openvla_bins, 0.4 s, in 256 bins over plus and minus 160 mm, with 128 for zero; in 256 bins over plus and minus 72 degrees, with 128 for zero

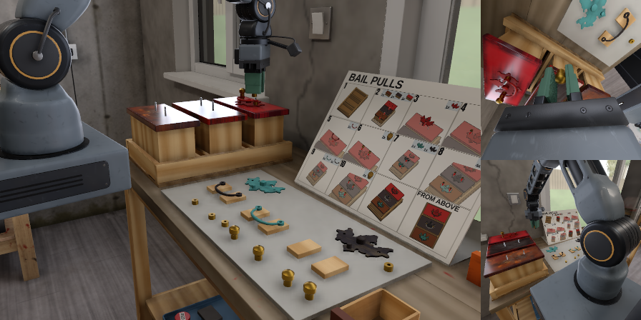R 35 -177 1007, 0 95 31, -29 30 -91, 17. Base. Camera 376, 0 -95 -32

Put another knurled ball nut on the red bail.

134 98 207 127 69 108 1 128 128 128
